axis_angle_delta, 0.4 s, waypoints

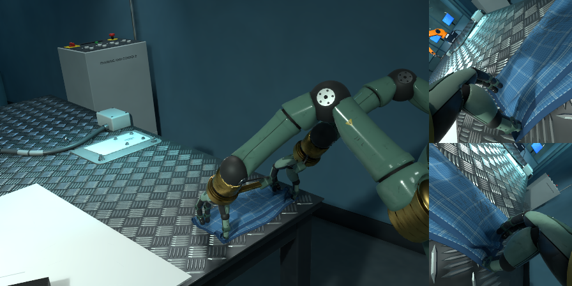R 459 46 813, 4 0 -100, 100 -5 4, 46, tips 13 11 104, 18 69 105, 3 69 105. L 472 269 813, 1 0 -100, -99 12 -1, 64, tips 12 -2 105, 18 -78 106, 4 -78 105. Camera -163 804 1344, 70 -61 -37, -67 -74 -7

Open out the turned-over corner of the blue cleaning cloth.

right position: 0.4 0.0 -0.3; rotation: -0.21 0.98 -0.03 0.2; gripper: 6.4; thumb: -0.1 -1.2 0.0; index: 0.0 0.6 0.0; middle: 0.0 0.7 0.0
left position: 0.3 0.1 -0.4; rotation: -0.08 0.01 1.00 0.7; gripper: 8.0; thumb: 0.1 1.0 -0.1; index: 0.0 -0.5 -0.1; middle: 0.0 -0.8 -0.1
